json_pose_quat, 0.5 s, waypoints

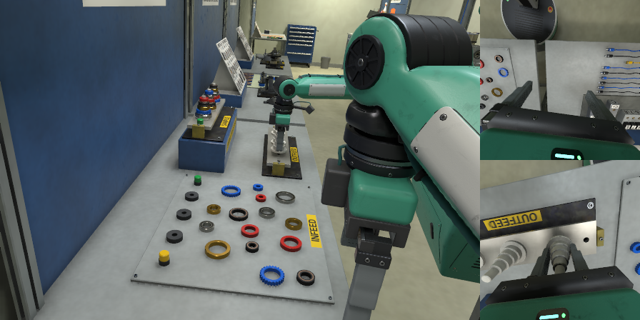R 498 -514 76, 0 0 -100, -16 99 0, 41. L 320 387 293, 0 -1 -100, 0 100 -1, 110. Camera 380 703 537, 19 -90 -40, -97 -24 7
{"right": {"position": [0.498, -0.514, 0.076], "rotation": [0.002, 0.078, -0.997, 0.001], "gripper": 0.041}, "left": {"position": [0.320, 0.387, 0.293], "rotation": [0.000, 0.001, -1.000, 0.003], "gripper": 0.110}}

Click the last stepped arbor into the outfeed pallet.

{"right": {"position": [0.497, -0.515, 0.063], "gripper": 0.031}, "left": {"rotation": [0.000, 0.000, -1.000, 0.004]}}
